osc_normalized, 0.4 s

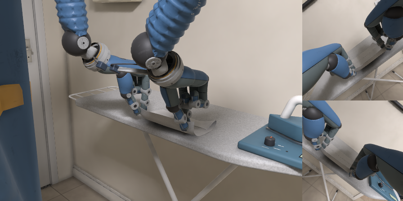R 711 87 935, 27 -1 -96, 95 15 26, 0, tips 25 62 199, 30 86 201, 11 72 101, -19 69 90. L 713 287 934, 26 0 -96, -96 13 -26, 0, tips 26 -63 199, 30 -88 201, 11 -72 101, -18 -69 90. Camera 31 -410 1246, 70 66 -29, 69 -73 1

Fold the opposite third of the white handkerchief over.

[0.260, 0.005, 0.119, -0.009, 0.385, -0.003, 1.00, 0.000, 0.000, 0.000, 0.000, 0.000, 0.000, 0.000, 0.000, 0.000, 0.000, 0.000, 0.000, 0.261, 0.003, 0.120, -0.009, 0.398, -0.001, 0.99, 0.000, 0.000, 0.000, 0.000, 0.000, 0.000, 0.000, 0.000, 0.000, 0.000, 0.000, 0.000]
